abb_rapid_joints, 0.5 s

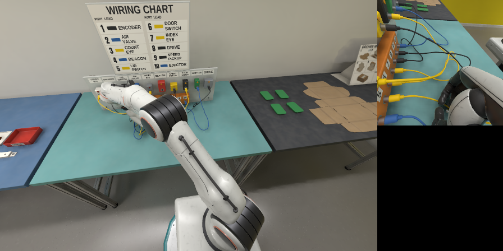R joints -39 46 66 -58 105 141, 649 300 871, 43 0 -90, -49 -84 -23, 0, tips 24 52 155, 26 81 156, 9 62 106, -14 57 93, -30 56 85. Torso joints 439. Base. Head -8 49. Camera 19 148 1503, 65 -9 -75, -14 -99 0
MoveAbsJ [-38.7,45.7,66.2,-58.2,104.7,141.0], vmax, fine, tool0;
g_MoveTo 0.0;
Set_thumb [24.4,52.1,154.7];
Set_index [26.1,80.8,156.0];
Set_middle [9.1,61.5,105.8];
Set_ring [-14.1,57.0,93.5];
Set_little [-30.2,55.5,84.6];
Set_torso [438.7];
Set_base [0.0,0.0,0.0];
Set_head [-7.8,48.6];

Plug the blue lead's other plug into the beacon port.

MoveAbsJ [-38.8,46.4,65.5,-58.1,104.7,141.1], vmax, fine, tool0;
Set_thumb [24.3,51.9,154.3];
Set_index [26.0,81.1,156.2];
Set_middle [9.0,61.5,105.9];
Set_ring [-14.2,56.9,93.5];
Set_little [-30.3,55.4,84.9];
Set_base [-0.2,0.0,0.0];
Set_head [-7.6,48.6];
